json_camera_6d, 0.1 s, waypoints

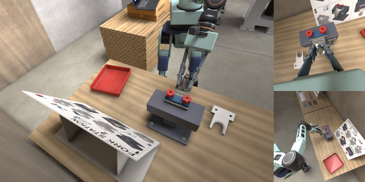R 187 -38 546, -26 93 27, -86 -35 37, 29. Camera 579, -7 -65 -76
{"arm": {"position": [0.187, -0.038, 0.546], "rotation": [-0.433, 0.138, -0.891, -0.864, -0.345, 0.366], "gripper": 0.029}}

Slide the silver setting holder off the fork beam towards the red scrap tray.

{"arm": {"position": [0.209, -0.069, 0.571], "rotation": [-0.428, 0.132, -0.894, -0.867, -0.342, 0.364], "gripper": 0.020}}
